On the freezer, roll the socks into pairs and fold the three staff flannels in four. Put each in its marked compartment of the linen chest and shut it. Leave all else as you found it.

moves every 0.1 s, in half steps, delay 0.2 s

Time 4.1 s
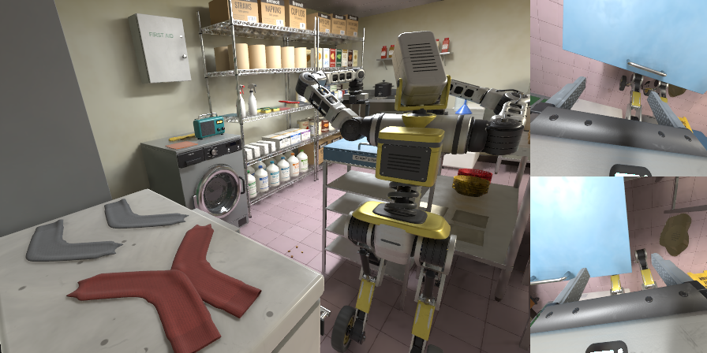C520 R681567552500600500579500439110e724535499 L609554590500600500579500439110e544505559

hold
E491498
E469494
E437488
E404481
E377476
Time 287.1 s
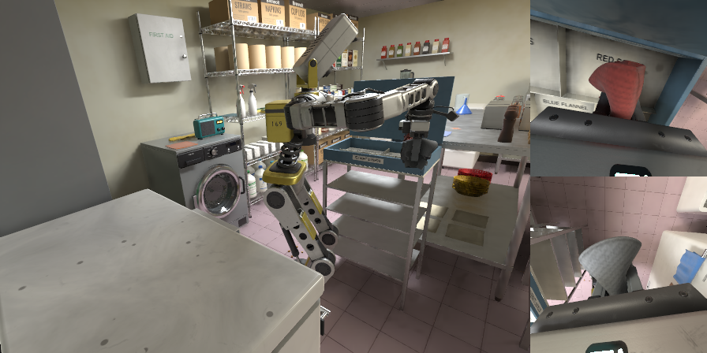C520 R617567459499600500457500409022e559521418 L689594599505600505573500432021e623535631

L498536500
L500536500e503508495
L500536498e503506495
L500536498
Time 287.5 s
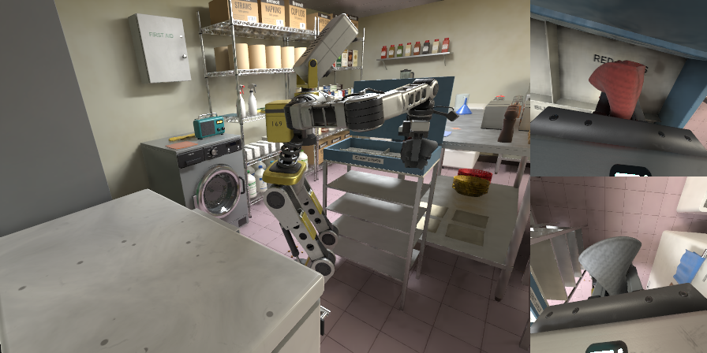C520 R617567459499600500457500409022e559521418 L689601599505600505573500432021e623538630

L498534498
L500524498
L498514500
hold
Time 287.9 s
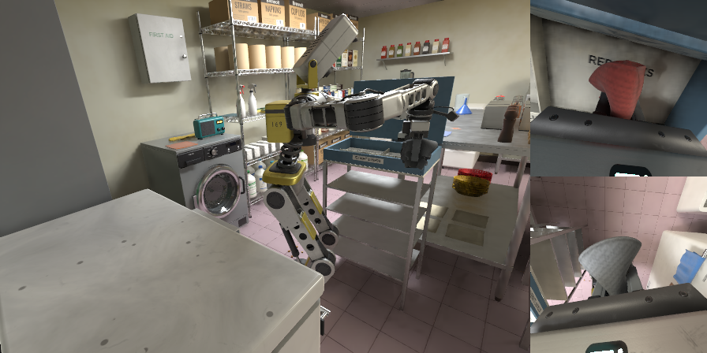C520 R617567459499600500457500410022e559521418 L689609599505600505573500432021e623540629

L500502500
hold
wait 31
L500502500500500500505
L500502500500500500503
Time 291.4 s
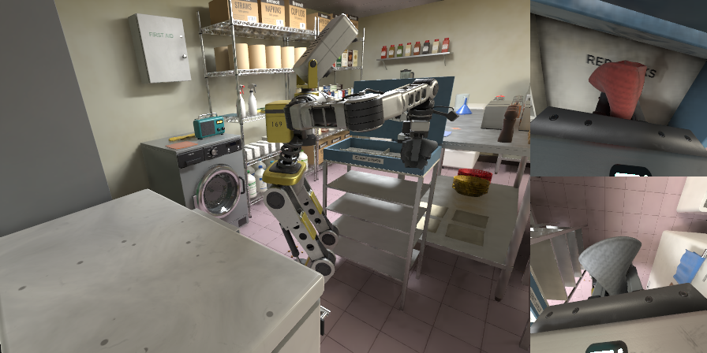C520 R617567459499600500457500409022e559521418 L688611598505600505573500432021e623541628

L502502502500500500506
hold
L502500502500500500509
hold
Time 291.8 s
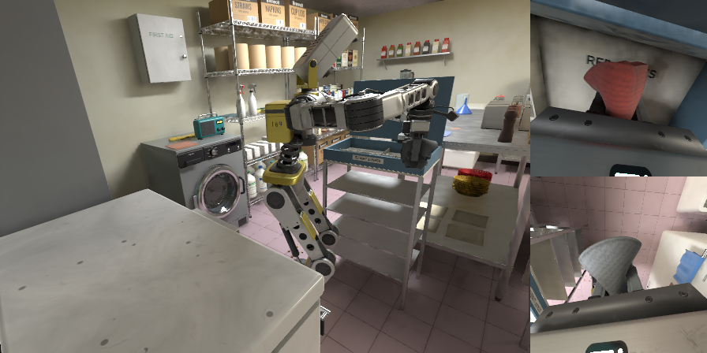C520 R617567459499600500457500409022e559521418 L689611599505600505573500432033e623541628

L501500504500500500509
hold
L500500502500500500509
L500500502
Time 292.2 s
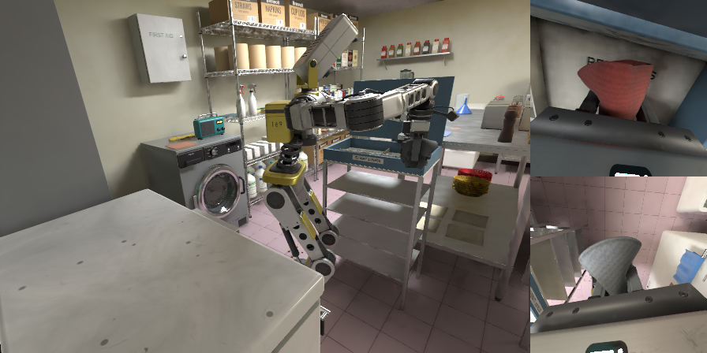C520 R617567459499600500457500409022e559521418 L689611599505600505573500432051e623541628

hold
L502498500
hold
hold
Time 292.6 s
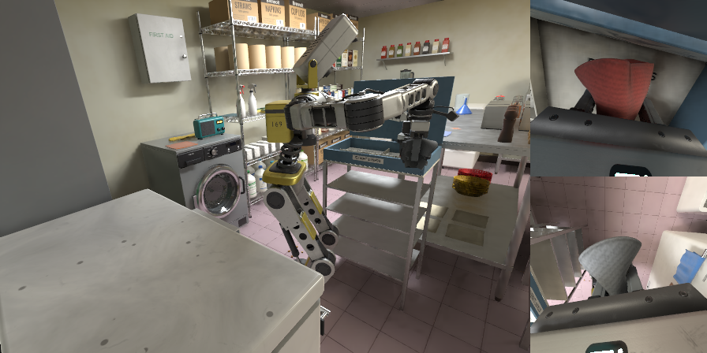C520 R617567459499600500457500409022e559521418 L689611600505600505573500432060e623541629

L500500500
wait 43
L500500500500500500508
hold
L500500500500500500510
hold
